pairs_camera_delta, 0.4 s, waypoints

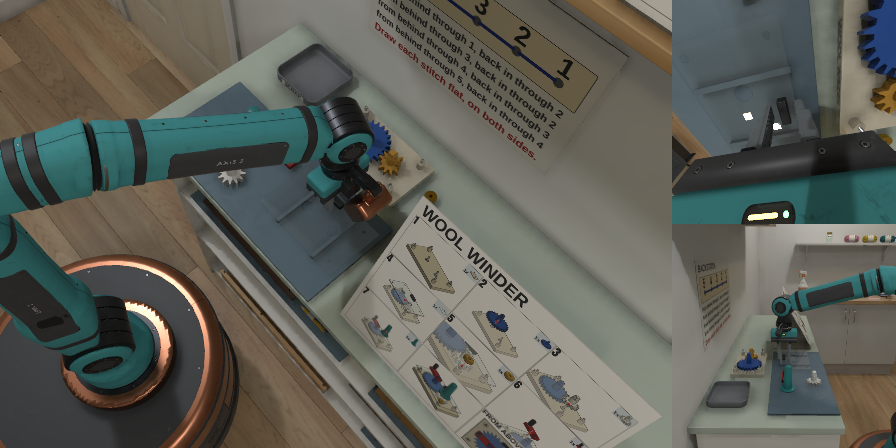R 0 -48 1103, -4 44 89, 74 -59 33, 30. Base. Camera 1001, 4 -44 -90

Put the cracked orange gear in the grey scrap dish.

position x=+42 y=-44 z=-21 rotation rx=+0.0 ry=-0.1 rz=-0.1 grip=+2 | base forward=+0 left=+0 turn_left=+0.0
